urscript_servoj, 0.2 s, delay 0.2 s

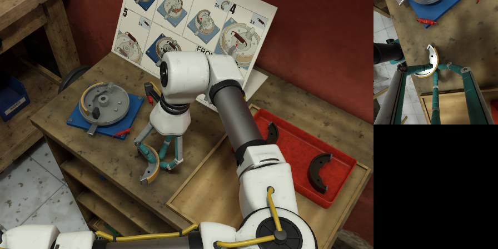R joints 97 63 -94 106 -80 85 -84, 466 -225 22, -12 16 -98, 58 -79 -20, 14, tips 0 -15 200, 10 6 200, -11 7 200. Torso joints 256. Base. Camera 43 -523 858, 52 28 -81, 47 -88 0
servoj([1.6955, 1.1066, -1.6449, 1.8488, -1.3946, 1.4809, -1.4742])
rq_move(235)
set_thumb([0.000, -0.015, 0.200])
set_index([0.010, 0.006, 0.200])
set_middle([-0.011, 0.007, 0.200])
set_torso([0.256])
set_base([0.000, 0.000, 0.0000])

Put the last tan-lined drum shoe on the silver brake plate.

servoj([1.6956, 1.1064, -1.6469, 1.8527, -1.4067, 1.4780, -1.4698])
rq_move(255)
set_thumb([0.000, -0.009, 0.199])
set_index([0.006, 0.003, 0.199])
set_middle([-0.008, 0.005, 0.200])
set_base([0.000, 0.000, -0.0001])
